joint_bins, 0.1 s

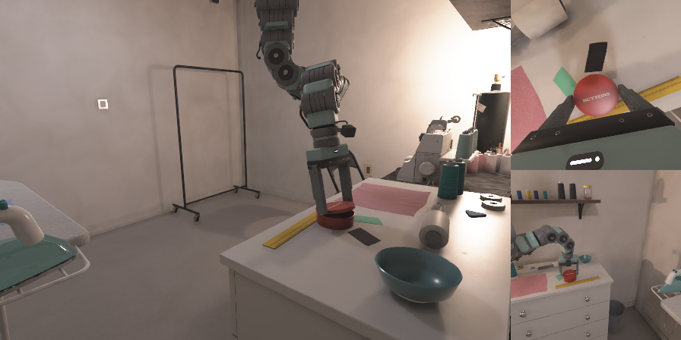R joints -33 2 -31 27 -53 -34 116, 374 378 51, 2 21 -98, 99 -14 -1, 97. Torso joints 530. Base. Camera 1018 693 296, -73 -65 -22, -66 75 -2

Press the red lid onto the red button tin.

129 130 129 125 126 127 135 203 128 128 128 128
